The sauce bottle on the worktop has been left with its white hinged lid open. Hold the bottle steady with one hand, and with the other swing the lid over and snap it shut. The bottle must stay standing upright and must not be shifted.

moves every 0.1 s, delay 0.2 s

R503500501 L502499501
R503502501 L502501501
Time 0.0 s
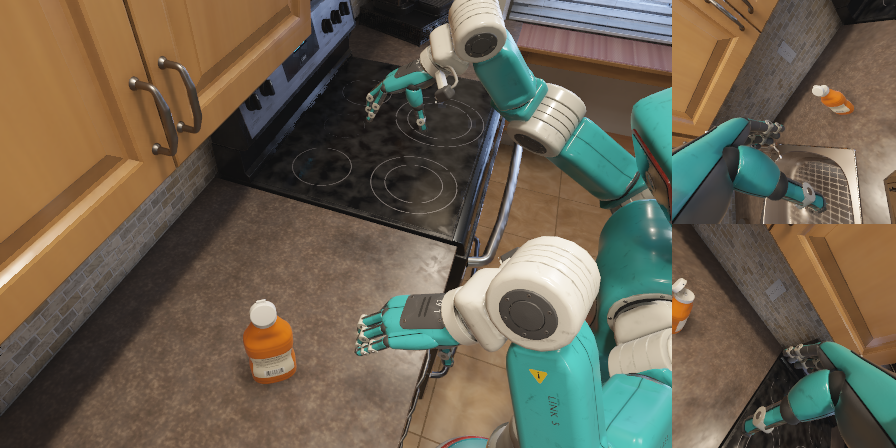C547 R522592387500600500407500537064t510492581i514569582m503570583r492570580l481569568e577594390 L517598303501600500593499464063t510508581i514431582m503430583r492430580l481431568e553606275

R503506500e498507498 L502505501e499505501
R503511500e498513497 L502510501e499511501
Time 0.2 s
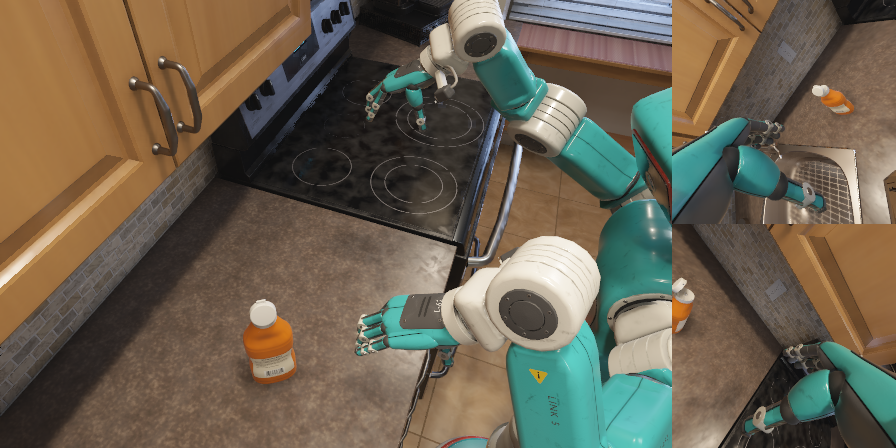C547 R522592387500600500407500537064t510492581i514569582m503570583r492570580l481569568e577593390 L517598303501600500593499464063t510508581i514431582m503430583r492430580l481431568e553606275

R503517500e498518497 L502515501e498516502
R503521501e497523499 L502520501e498520501
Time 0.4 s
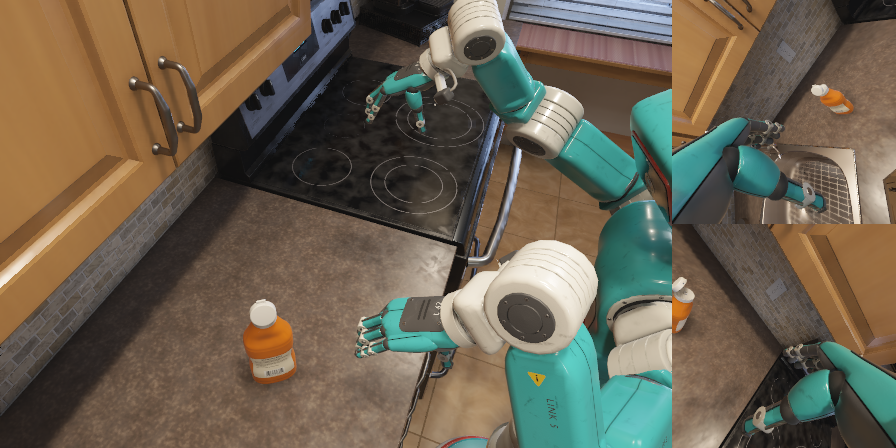C547 R522595387500600500407500537064t510492581i514569582m503570583r492570580l481569568e576596390 L517601303501600500593499464063t510508581i514431582m503430583r492430580l481431568e553609275

R503525501e495528502 L502524501e499524499
R503528501e494531504 L502526501e499525498
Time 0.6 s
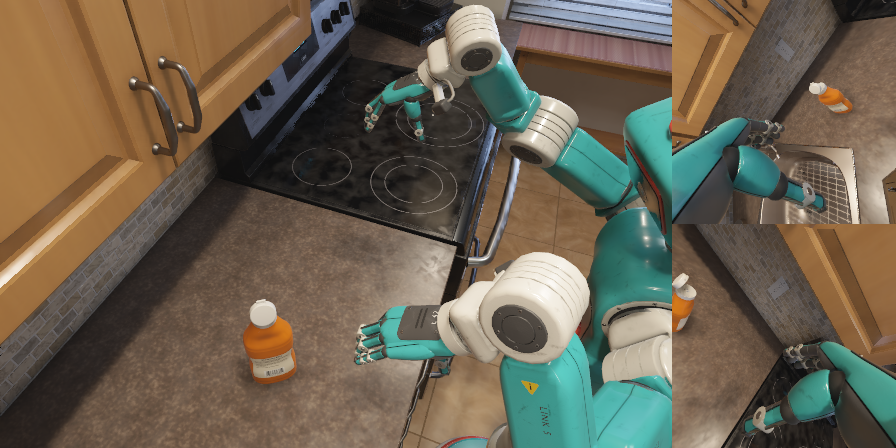C547 R522599387500600500407500537064t510492581i514569582m503570583r492570580l481569568e576601390 L517605303501600500593499464063t510508581i514431582m503430583r492430580l481431568e553613275

R503527501e495529503 L502525500e499524499
R503523501e497525500 L502523500e499523500
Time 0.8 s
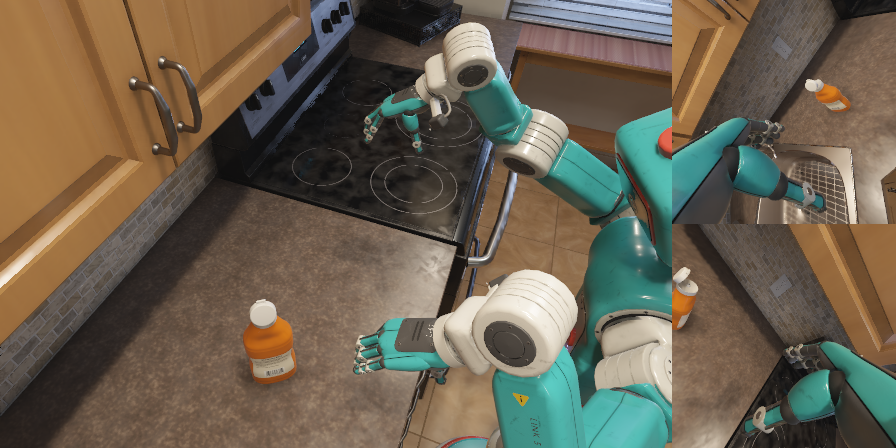C547 R522603387500600500407500537064t510492581i514569582m503570583r492570580l481569568e575604391 L517609304501600500593499463063t510508581i514431582m503430583r492430580l481431568e553615274

R503521500e498522499 L502521501e498521501
R503522500e497523499 L502521501e498521501
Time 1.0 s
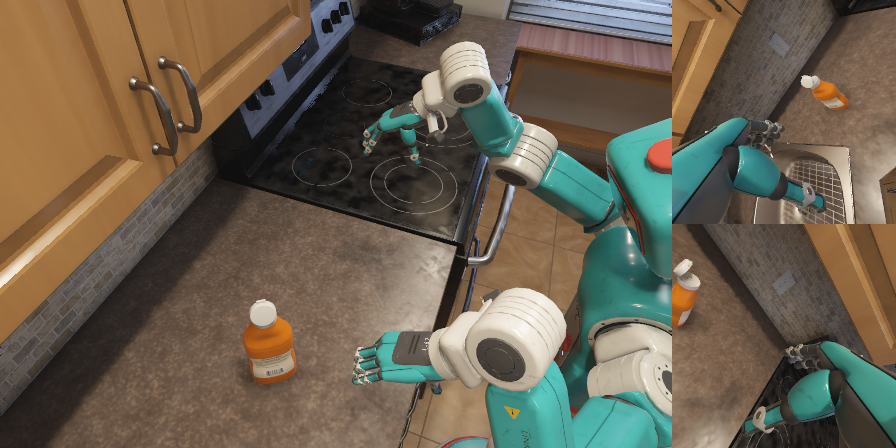C547 R522609388500600500407500537064t510492581i514569582m503570583r492570580l481569568e574611392 L517615303501600500593499464063t510508581i514431582m503430583r492430580l481431568e553621274

R503521501e498522499 L502520501e498521502
R503522501e498522498 L502520501e498521502
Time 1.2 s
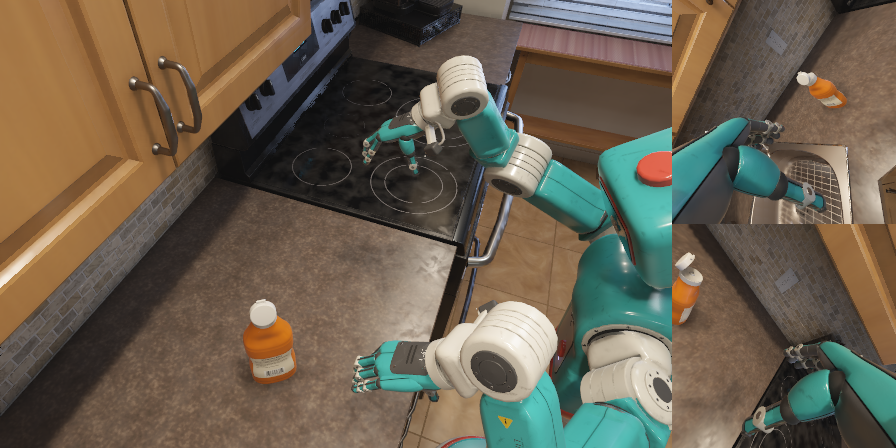C547 R522613387500600500407500537064t510492581i514569582m503570583r492570580l481569568e573616392 L517619304501600500593499463063t510508581i514431582m503430583r492430580l481431568e553625274

R503524501e496525500 L502523501e498523501
R502523500e497525499 L502522500e498523501
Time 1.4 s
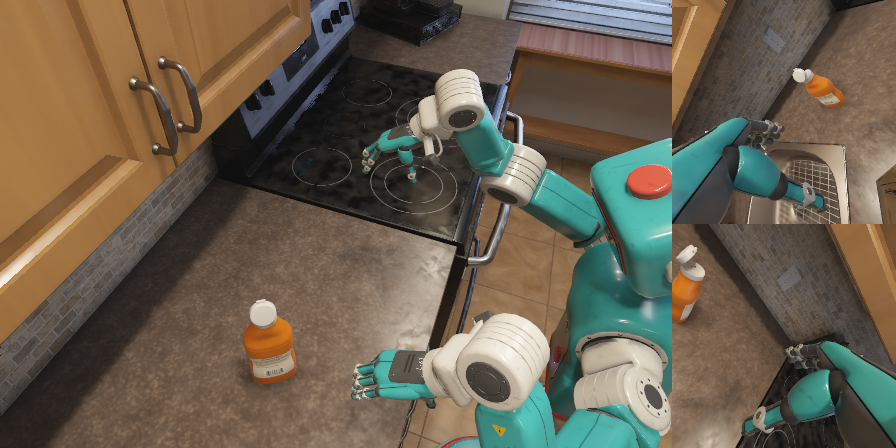C547 R522618388500600500407500537064t510492581i514569582m503570583r492570580l481569568e573621392 L517623304501600500593499463063t510508581i514431582m503430583r492430580l481431568e553630274

R502522500e497523499 L502521500e498522501
R503522501e498522501 L502521501e498522501
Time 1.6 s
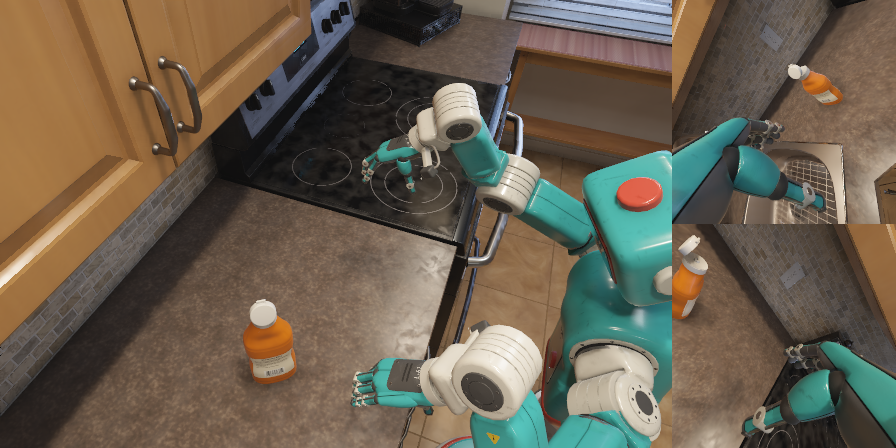C547 R522623388500600500407500537064t510492581i514569582m503570583r492570580l481569568e572626392 L517629304501600500593499464063t510508581i514431582m503430583r492430580l481431568e553635274

R503524501e498523504 L502523501e498523500
R503522501e499521504 L502522501e498522500
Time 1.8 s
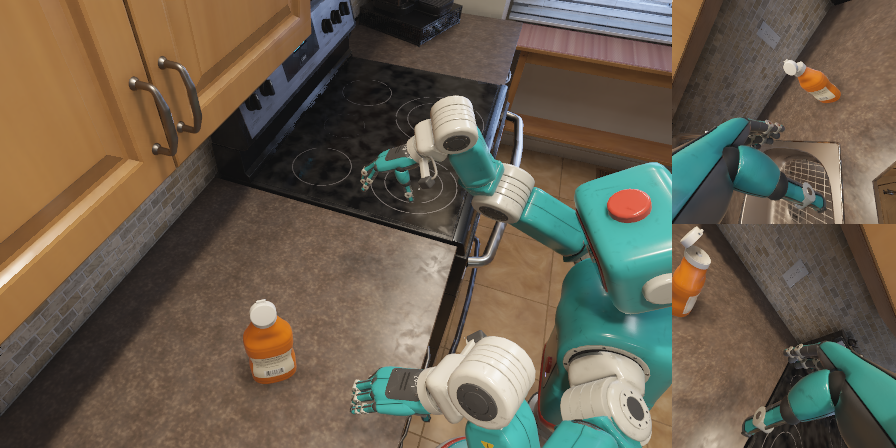C547 R521629387500600500407500537064t510492581i514569582m503570583r492570580l481569568e572633393 L517634303501600500593499464063t510508581i514431582m503430583r492430580l481431568e553642273

R503521500e499519503 L502520501e498521501
R503521500e500519503 L502520500e498521501
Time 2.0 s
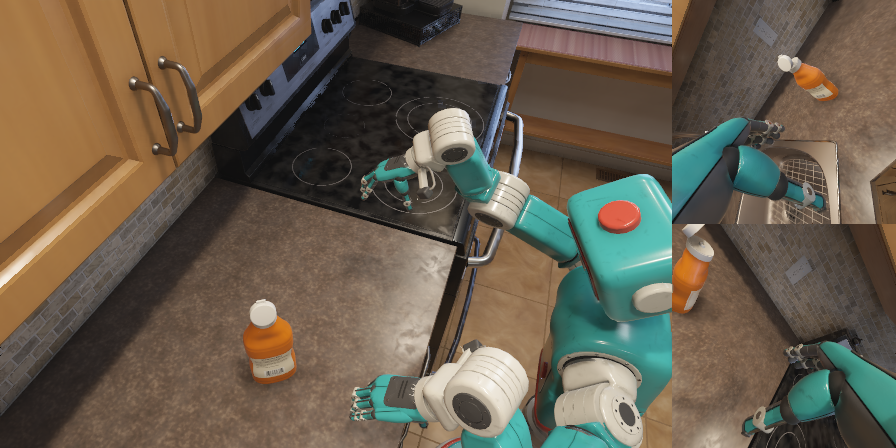C547 R522633388500600500407500537064t510492581i514569582m503570583r492570580l481569568e571638394 L517639304501600500593499463063t510508581i514431582m503430583r492430580l481431568e553646273

R502521501e500520503 L502521500e498522501
R502522501e499521503 L502522501e498522501
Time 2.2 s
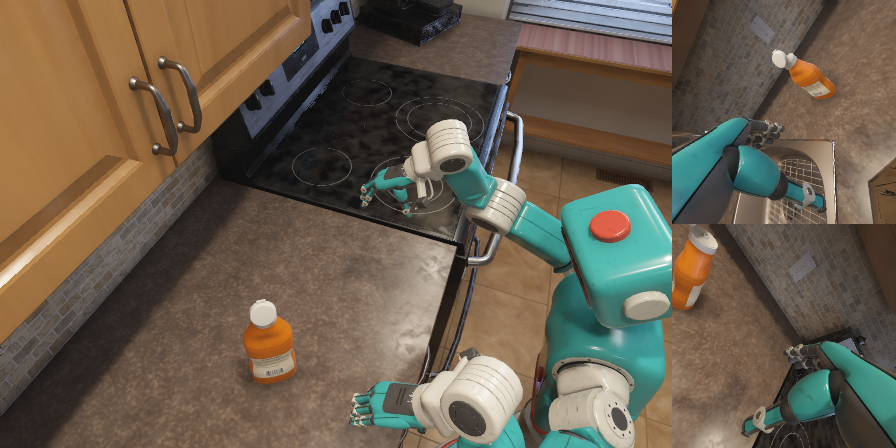C547 R522638387500600500407500537064t510492581i514569582m503570583r492570580l481569568e571642395 L517643304501600500593499463063t510508581i514431582m503430583r492430580l481431568e553651273

R503521500e499520503 L502521501e498521501
R503518500e500518501 L502518500e497519502
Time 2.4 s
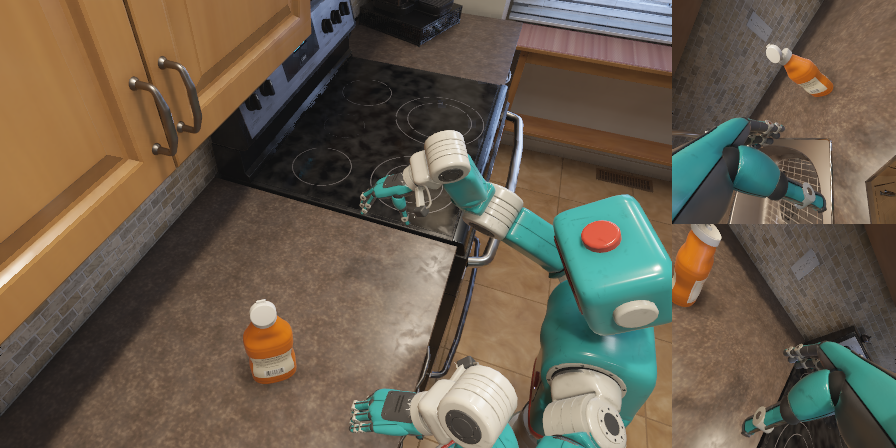C547 R522641388500600500407500537064t510492581i514569582m503570583r492570580l481569568e571644395 L517647303501600500593499464063t510508581i514431582m503430583r492430580l481431568e552653273

R503514500e501513498 L502513500e497516504
R503508500 L503507501
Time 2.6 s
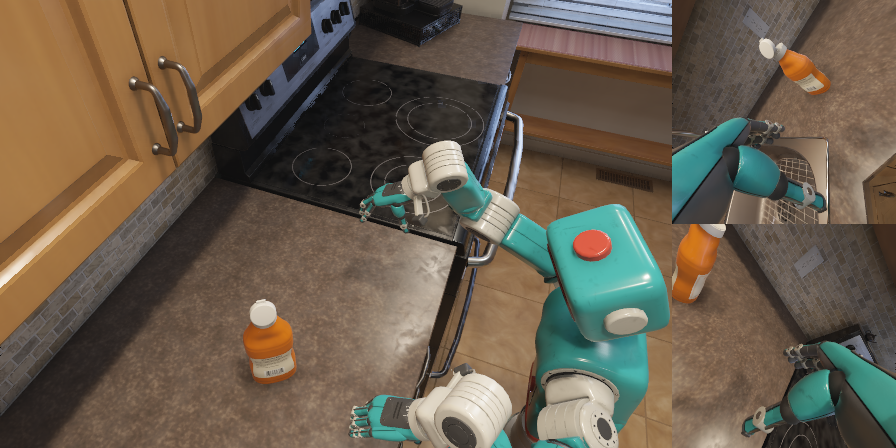C547 R522645387500600500407500537064t510492581i514569582m503570583r492570580l481569568e571649396 L517651304501600500593499464063t510508581i514431582m503430583r492430580l481431568e552658273

hold
hold
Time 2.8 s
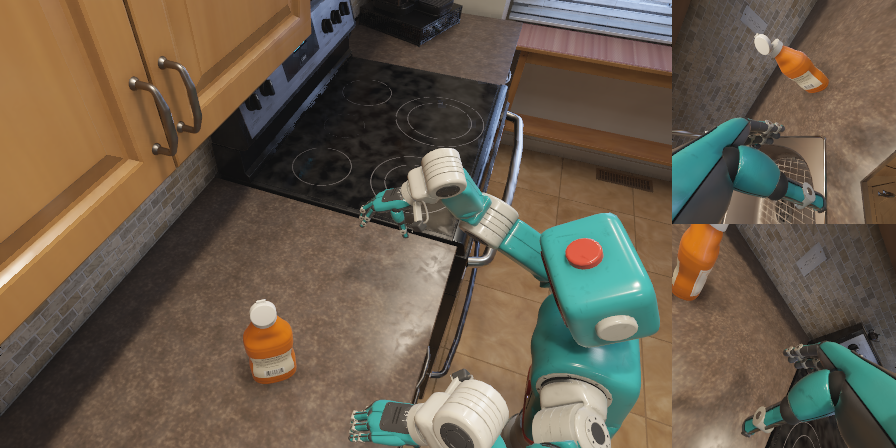C547 R522648387500600500407500537064t510492581i514569582m503570583r492570580l481569568e572652396 L517654303501600500593499464063t510508581i514431582m503430583r492430580l481431568e552662274

hold
hold
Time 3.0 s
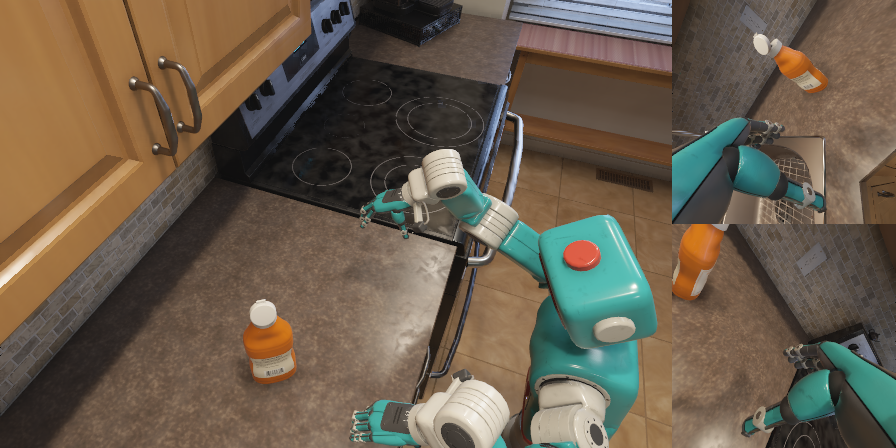C547 R522648387500600500407500537064t510492581i514569582m503570583r492570580l481569568e572652396 L517654304501600500593499463063t510508581i514431582m503430583r492430580l481431568e552662273

R501504498497502503500 L499497504501500502500t500494501i500506501m500507500r500507500l500505503
R499507495494504506500e498509508 L496494508501501503500t500488501i500512501m500512500r500512500l500509504
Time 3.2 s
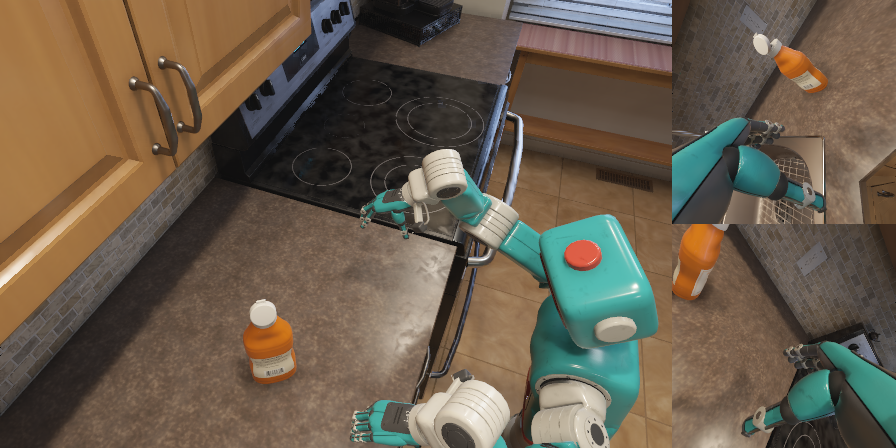C547 R522648387500600500407500537064t510492581i514569582m503570583r492570580l481569568e572652396 L517654304501600500593499463063t510508581i514431582m503430583r492430580l481431568e552662273

R498510491491505509500 L492490512502501505500t500487500i500513500m500512500r500512500l500510504
R497512488488506511500e498515513 L489488515503501506500t500489500i500510500m500512500r500512500l500510502e496491510
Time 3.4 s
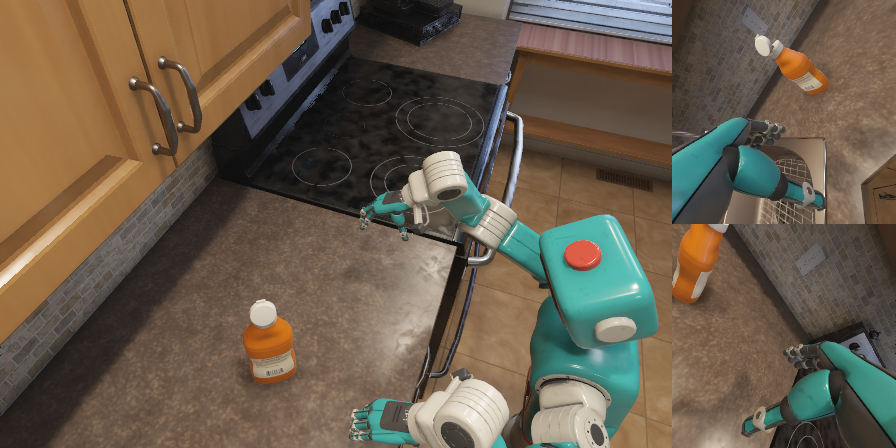C547 R522649386497600497408498539064t510492581i514569582m503570583r492570580l481569568e571653397 L517653304499600501593501463061t510505582i514434583m503434583r492433580l481434569e552662274

R496513487487507512500 L488486516503501506500t500490500i500510500m500512500r500512500l500514501
R496513487487508512500e499515512 L489486515503501506500t500487500i500512500m500512500r500512500l500512500
